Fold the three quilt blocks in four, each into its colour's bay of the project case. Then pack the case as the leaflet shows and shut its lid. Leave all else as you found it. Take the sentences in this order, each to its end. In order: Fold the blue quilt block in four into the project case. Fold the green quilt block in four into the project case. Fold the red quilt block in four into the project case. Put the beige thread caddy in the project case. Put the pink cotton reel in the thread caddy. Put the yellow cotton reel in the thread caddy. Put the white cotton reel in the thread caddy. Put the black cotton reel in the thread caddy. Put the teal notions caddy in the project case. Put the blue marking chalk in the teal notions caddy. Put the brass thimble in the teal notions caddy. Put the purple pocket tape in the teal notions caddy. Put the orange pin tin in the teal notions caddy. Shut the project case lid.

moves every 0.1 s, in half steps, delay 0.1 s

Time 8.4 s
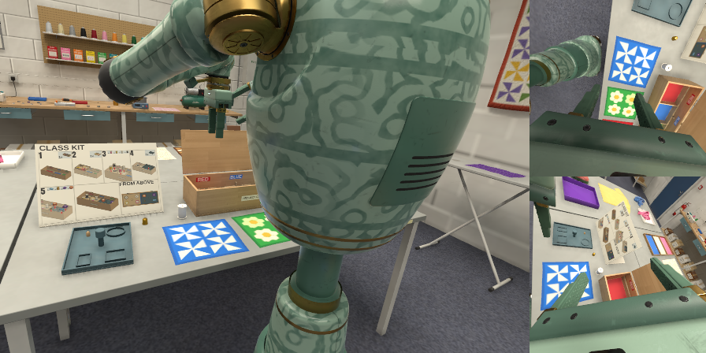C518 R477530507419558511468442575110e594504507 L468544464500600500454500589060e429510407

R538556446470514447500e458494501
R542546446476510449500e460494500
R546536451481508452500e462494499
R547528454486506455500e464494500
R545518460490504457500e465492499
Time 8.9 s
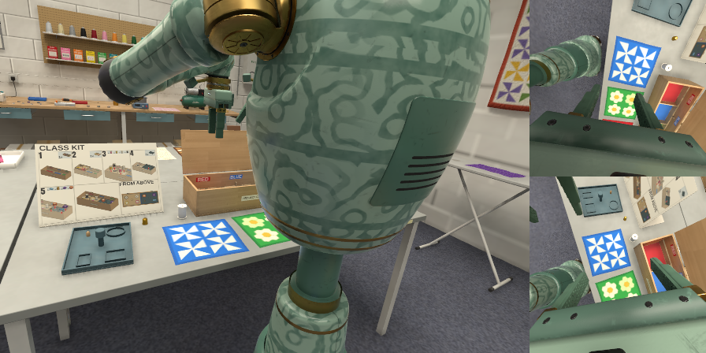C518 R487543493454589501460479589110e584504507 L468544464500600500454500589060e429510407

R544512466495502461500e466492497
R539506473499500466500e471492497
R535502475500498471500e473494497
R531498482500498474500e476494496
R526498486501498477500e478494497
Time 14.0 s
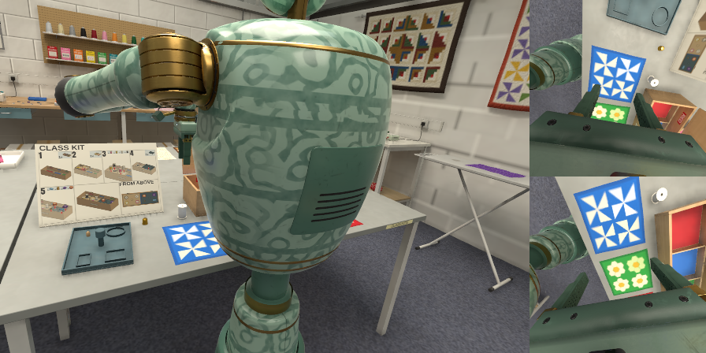C518 R477572495500600500454500589110e545515522 L442571477500600500454500589060e397522421

R501540498e497534508 L501540498e494532506
R500542500e497534508 L500542500e494534506
R500544500e497536508 L500544500e494536506
R501542498e497536508 L500542500e494534506
R500540500e497534508 L501538498e494532506
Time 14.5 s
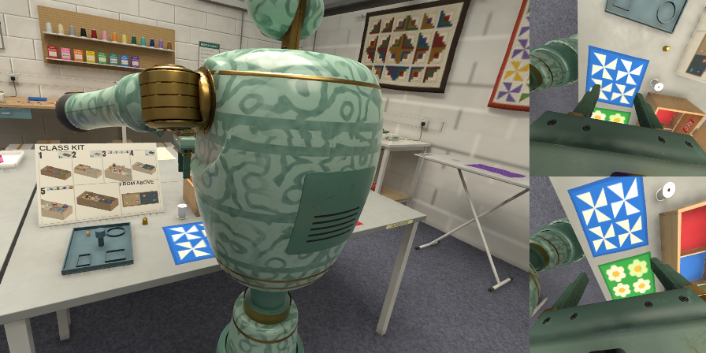C518 R477583495500600500454500589110e544524524 L442583477500600500454500589060e395531422

R500538500e497532508 L501538498e494532506
R501538498e497532508 L501538498e494532506
R501538498498500499500e497532508 L500538500e493532507
R500540500e495534508 L500540500498500499500e493534507
R500542500e495536508 L500542500e493534507
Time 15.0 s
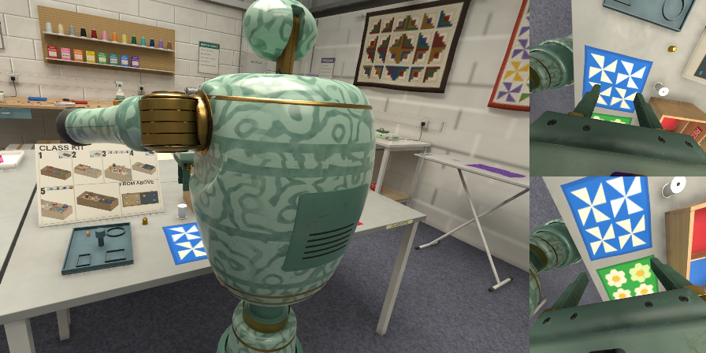C518 R477594495500600499454501589110e543533526 L442594477500600500454500589060e394539423

R500538500e496534509 L500538500e493532507
R501536498e496532509 L501538498e493532507
R501538498e495532508 L501538498e493532507
R500538500e493530510 L500538500e493530507
R500536500e493530510 L500536500e492530509
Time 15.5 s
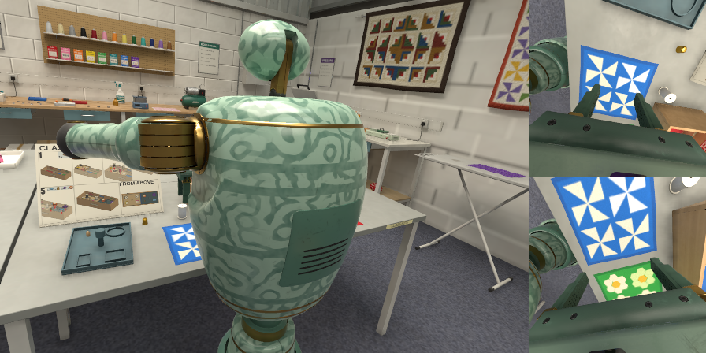C518 R477605495500600499454501589110e541542529 L442604477500600499454501589060e392548425

R501538498e493532510 L501538498e490532508
R501540498e493532510 L501540498e492532509
R501540498e493530510 L500538500e492528509
R500534500e492526512 L501534498e491526511
R500530500e492522512 L501530498e490524512
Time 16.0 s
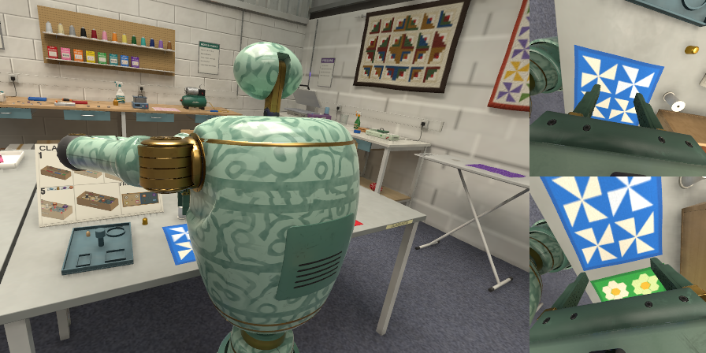C518 R477615495500600499454501589110e540550531 L442615477500600499454501589060e389557428

R501524498502500501500e492518512 L501524498e491518511
R501514498e494506506 L501516498502500501500e493506507
R501506498e496496502 Le498496503
hold
hold
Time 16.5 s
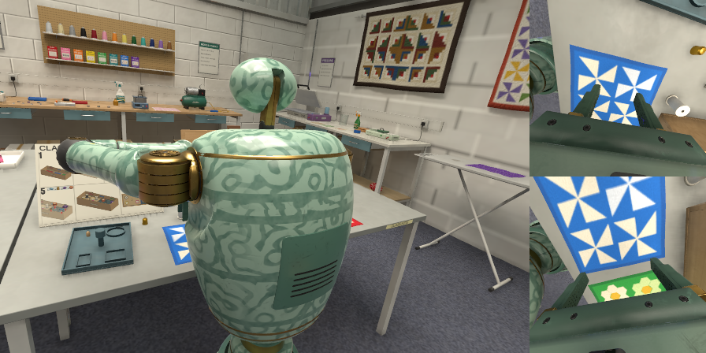C518 R477619495500600500454500589110e538553534 L442619477500600500454500589060e387559430

hold
hold
R501502498500500500489 L500502500500500500497
R501514498 L501514498
R501530498500500500467 L501530498500500500493
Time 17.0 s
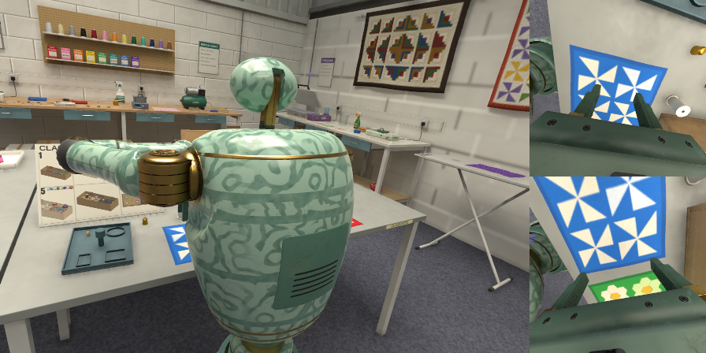C518 R477620495500600500454500589099e538553534 L442620477500600500454500589057e387559430

R500548500 L500550500
R500560500500500500478 L500562500500500500495
R500568500 L499568497
R498566499500500500489 L499568497
R501554498 L499556497
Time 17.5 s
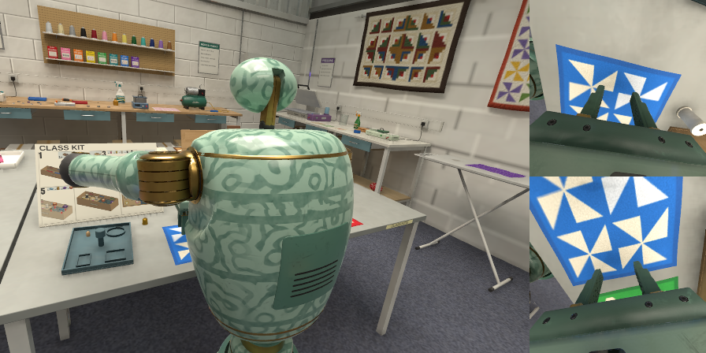C518 R477635495500600500454501589044e537563533 L442635476500600499454501589047e389569429

R501538498 L501540498
R500520500 L500520500
L500506500501500498503
hold
L501498498500500500495
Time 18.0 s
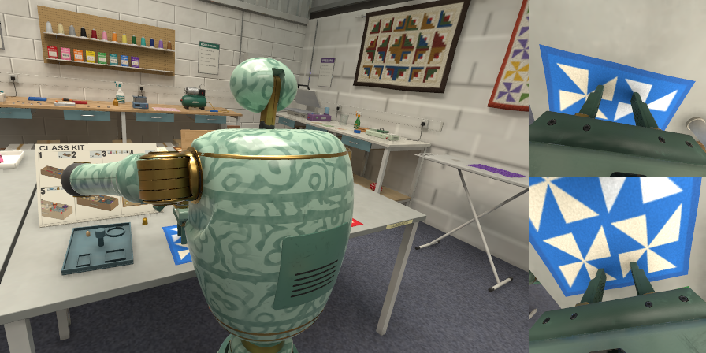C518 R477642495500600500454501589044e537569532 L442642476501600500454500589050e390575428

hold
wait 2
R501500498 L500502500
R501504498 L501504498
R501506498 L501506498
R500506500 L501506498
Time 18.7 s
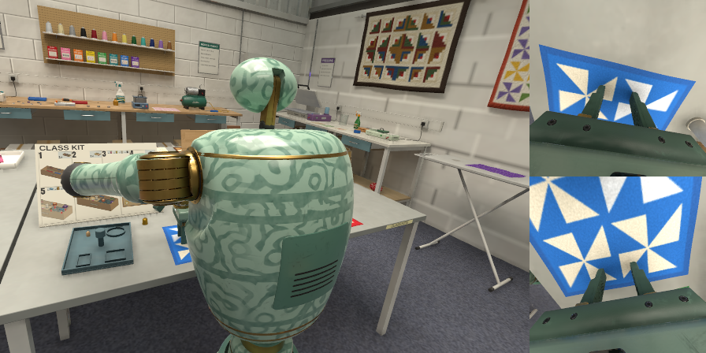C518 R477642495500600500454500589044e537569532 L442642476500600500454500589045e390575428

R500506500 L500506500
R501508498 L500506500
R501508498 L500506500
R501506498 L500506500
R501506498 L500506500
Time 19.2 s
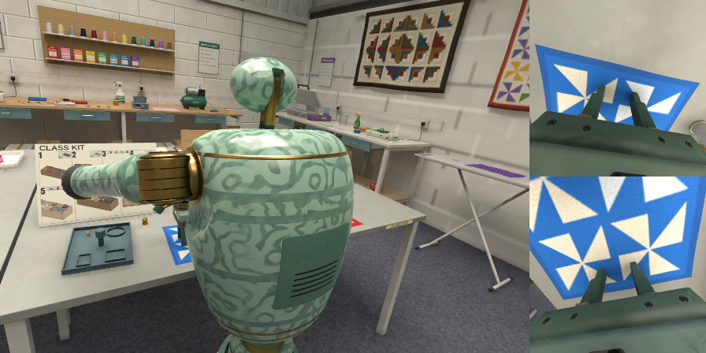C518 R477644495500600500454500589044e537571532 L442644476500600500454500589044e390577428

R500500500 L500498500
hold
L500500500
hold
R501500498 L501500498500500500497
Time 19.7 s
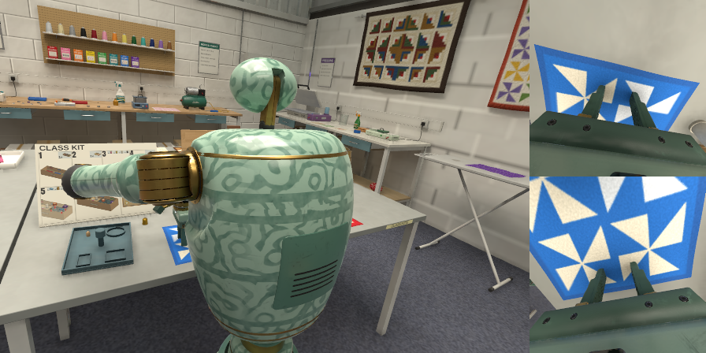C518 R477644495500600500454500589044e537571532 L442644477500600500454500589045e390576428

L500500500500500500509
hold
R501502498 L500502500
L500504500
R501504498
hold
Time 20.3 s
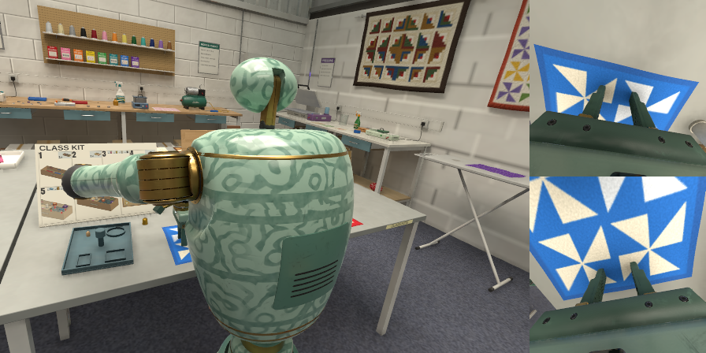C518 R477644495500600500454500589044e537571532 L442644477500600500454500589043e390577428

hold
R500506500500500500492 L501504498500500500493
hold
R501504498 L500506500500500500490
hold
L498504499500500500510
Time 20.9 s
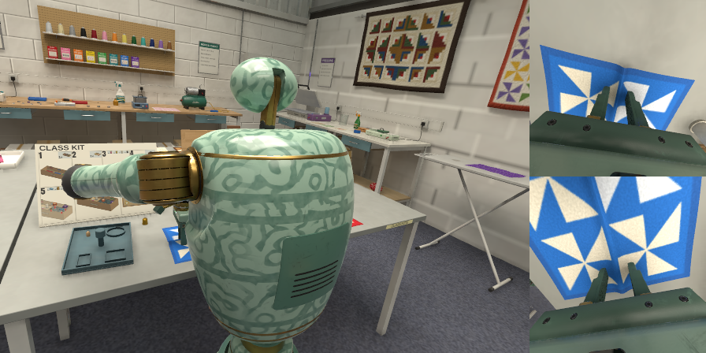C518 R477644495500600500454500589036e537571531 L442644476500600500454500589029e390577428

hold
R500504500500500500505
hold
R500504500500500500495 L500504500500500500492
R501506498500500500490
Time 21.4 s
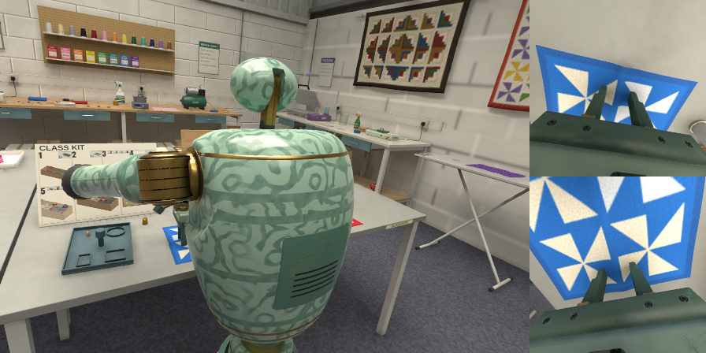C518 R477644495500600500454500589041e537571532 L442644477500600500454500589039e390577428

hold
R500504500
R500504500500500500495 L499506497500500500495
hold
hold
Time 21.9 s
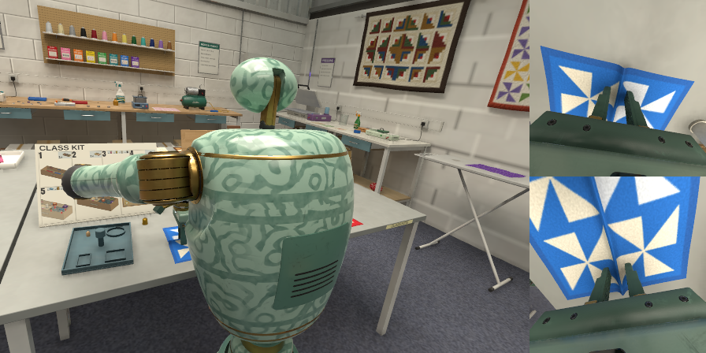C518 R477644495500600500454500589026e537571531 L442644477500600500454500589026e390577428

L500504500
R502506501500500500494 L500504500500500500494
hold
R502504501
hold
R500504500500500500495 L499506497500500500495
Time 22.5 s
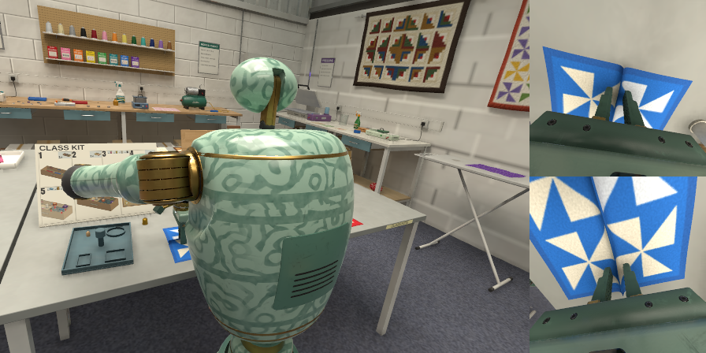C518 R477644495500600500454500589020e537571532 L442644477500600500454500589020e390577428

hold
hold
R500506500 L500504500
R500506500501500498494 L500504500498500499495
hold
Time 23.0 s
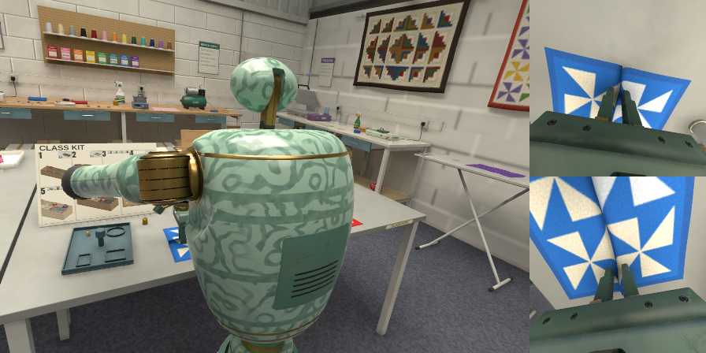C518 R477644495500600500454500589009e537571532 L442644477500600500454500589010e390577428

R502504501500500500500 L498506499500500500500
hold
R500504500500500500497 L499504497500500500497
hold
R500506500500500500505
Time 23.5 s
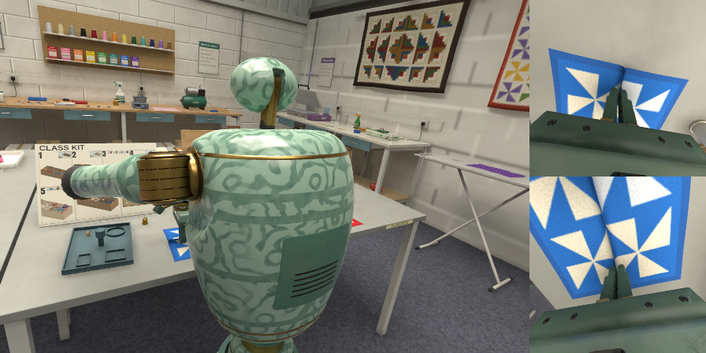C518 R477644495500600500454500589003e537571531 L442644476501600500454500589005e390577428

L500506500
R501504498500500500495 L500506500499500502495
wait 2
L499504497
hold
R502506501
